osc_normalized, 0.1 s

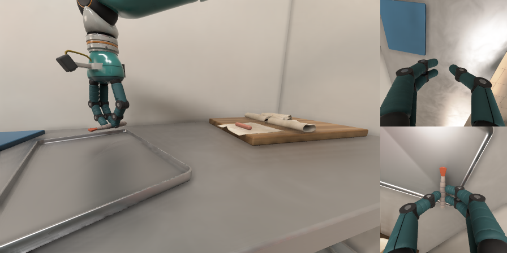R 573 42 897, 0 0 -100, 72 70 0, 6, tips 0 -14 145, 12 10 146, -12 9 147. L 442 367 982, 17 1 -99, -98 -6 -17, 21, tips 0 20 145, 12 -19 147, -12 -19 146. Base. Head -18 12. Camera 184 -28 957, 93 -30 -21, -31 -95 0

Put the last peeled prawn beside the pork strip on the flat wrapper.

[-0.009, -0.046, 0.029, 0.008, -0.017, 0.048, 1.00, 0.000, 0.000, 0.000, 0.000, 0.000, 0.000, 0.000, 0.000, 0.000, 0.000, 0.000, 0.000, 0.000, 0.000, 0.000, 0.66, 0.000, 0.000, 0.000, 0.000, 0.000, 0.000, 0.000, 0.000, 0.000, 0.000, 0.000, 0.000, 0.000, 0.000]
